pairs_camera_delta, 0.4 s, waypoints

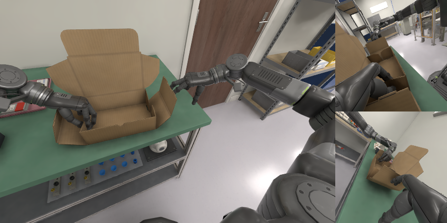R 62 -55 560, -46 63 62, -88 -29 -37, 96, tips 15 -11 123, 24 104 125, 6 105 126, -10 41 66, -22 39 59. L -274 51 472, 21 81 55, -92 36 -18, 0, tips 14 -39 124, 24 -49 125, 6 -52 126, -10 -43 56, -22 -42 51. Base. Head -32 38. Camera 444, 9 -69 -72

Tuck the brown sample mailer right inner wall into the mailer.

R: position x=-82 y=-7 z=-35 rotation rx=+0.5 ry=-7.8 rz=-4.2 grip=-48 thumb thumb_x=+2 thumb_y=+37 thumb_z=+3 index index_x=-2 index_y=-22 index_z=+3 middle middle_x=+0 middle_y=-19 middle_z=+0 ring ring_x=+0 ring_y=+0 ring_z=-5 little little_x=+1 little_y=+0 little_z=-4 | L: position x=+0 y=+4 z=+4 rotation rx=-0.8 ry=+0.3 rz=-0.5 thumb thumb_x=+9 thumb_y=-33 thumb_z=-17 index index_x=-6 index_y=+18 index_z=-9 middle middle_x=-1 middle_y=+19 middle_z=-12 ring ring_x=+0 ring_y=+0 ring_z=+0 little little_x=+0 little_y=+0 little_z=+1 | base forward=+0 left=+0 turn_left=+0.0
